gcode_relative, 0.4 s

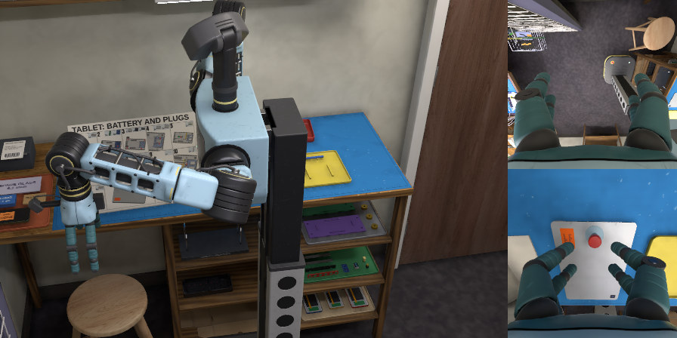R -28 -495 927, 0 0 -100, -100 -5 0, 50, tips 19 -33 131, 19 33 131, -19 33 131, -19 -32 131. L 386 409 1341, 0 0 -100, 0 -100 0, 112, tips 19 66 131, 19 -66 131, -19 -66 131, -19 66 131. Base. Camera 207 1409 2227, -13 -80 -59, -99 16 1

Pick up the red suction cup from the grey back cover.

T1 G91 G1 X-1.2 Y1.2 Z-4.3 A0.0 B0.0 C0.0 S49.4
